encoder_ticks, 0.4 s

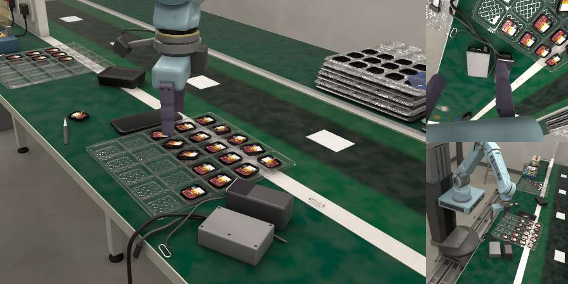R joints 19 29 -16 100 -7 61 -9, 499 -251 190, 0 0 -100, 71 70 0, 72. Torso joints 455. Camera 120 -815 484, 55 69 -47, 79 -62 2
2260,2384,1871,3183,1971,2742,1941,72,455

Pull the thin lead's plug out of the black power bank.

2246,2538,1837,3049,2052,2729,2127,72,455
